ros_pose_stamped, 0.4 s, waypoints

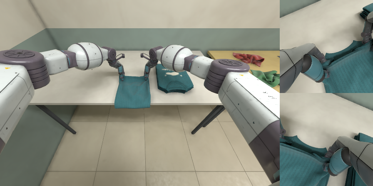R 903 -52 839, -41 21 -89, 91 -1 -42, 1, tips 22 46 152, 30 68 154, 6 68 154. L 890 151 843, -41 -21 -89, -91 1 41, 2, tips 22 -47 153, 30 -69 154, 6 -69 154. Base. Head 0 49. Camera 189 0 1449, 66 0 -75, 0 -100 0
right_pose: {position: {x: 0.9031, y: -0.0516, z: 0.8390}, orientation: {x: -0.706, y: -0.668, z: 0.078, w: 0.221}}
right_gripper: {position: 0.0015}
right_thumb: {thumb_x: 0.0218, thumb_y: 0.0461, thumb_z: 0.1523}
right_index: {index_x: 0.0298, index_y: 0.0681, index_z: 0.1542}
right_middle: {middle_x: 0.0058, middle_y: 0.0679, middle_z: 0.1535}
left_pose: {position: {x: 0.8902, y: 0.1514, z: 0.8435}, orientation: {x: 0.700, y: -0.674, z: -0.077, w: 0.221}}
left_gripper: {position: 0.0015}
left_thumb: {thumb_x: 0.0218, thumb_y: -0.0471, thumb_z: 0.1525}
left_index: {index_x: 0.0298, index_y: -0.0689, index_z: 0.1540}
left_middle: {middle_x: 0.0058, middle_y: -0.0690, middle_z: 0.1540}
base: {forward: 0.0000, left: 0.0000, turn_left: 0.000}
head: {pan: 0.001, tilt: 0.851}

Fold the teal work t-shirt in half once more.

right_pose: {position: {x: 0.9101, y: -0.0526, z: 0.8404}, orientation: {x: -0.709, y: -0.676, z: 0.052, w: 0.195}}
right_gripper: {position: 0.0132}
right_thumb: {thumb_x: 0.0215, thumb_y: 0.0408, thumb_z: 0.1532}
right_index: {index_x: 0.0299, index_y: 0.0750, index_z: 0.1546}
right_middle: {middle_x: 0.0058, middle_y: 0.0752, middle_z: 0.1541}
left_pose: {position: {x: 0.8972, y: 0.1518, z: 0.8446}, orientation: {x: 0.702, y: -0.683, z: -0.050, w: 0.196}}
left_gripper: {position: 0.0124}
left_thumb: {thumb_x: 0.0213, thumb_y: -0.0406, thumb_z: 0.1531}
left_index: {index_x: 0.0299, index_y: -0.0749, index_z: 0.1549}
left_middle: {middle_x: 0.0058, middle_y: -0.0744, middle_z: 0.1548}
base: {forward: 0.0001, left: 0.0000, turn_left: 0.000}
head: {pan: -0.001, tilt: 0.851}
